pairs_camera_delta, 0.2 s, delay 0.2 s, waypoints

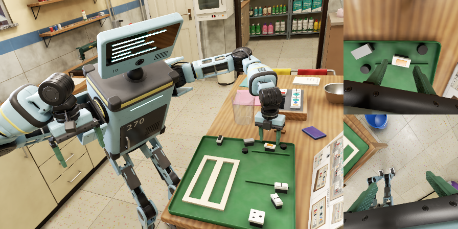R -264 113 762, 16 86 48, -77 41 -49, 110. L 425 109 1110, 18 86 47, 81 15 -57, 58. Base. Camera 757, -16 -86 -48

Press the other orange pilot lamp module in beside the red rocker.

R: position x=+0 y=+0 z=-1 rotation rx=+0.0 ry=+0.0 rz=-0.1 | L: position x=+6 y=+20 z=+11 rotation rx=-0.1 ry=-0.2 rz=-0.1 | base forward=+1 left=+0 turn_left=+0.0
